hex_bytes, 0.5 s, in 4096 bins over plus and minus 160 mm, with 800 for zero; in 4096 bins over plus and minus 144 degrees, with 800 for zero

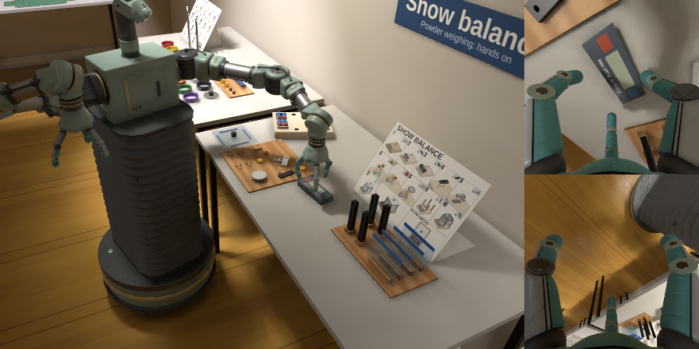R -506 723 1122, 0 100 0, 77 0 64, 142, tips 0 -82 147, 71 41 147, -71 41 147. L 207 961 1345, 1 100 0, 85 -1 53, 92, tips 0 54 147, 47 -27 147, -47 -27 147. Base. Camera 1029, 1 58 82, 100 -2 0

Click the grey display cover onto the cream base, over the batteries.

7E87FC8098008028000008008008008008008008008008007F180180E800802800591800800800800800800800800800800800800
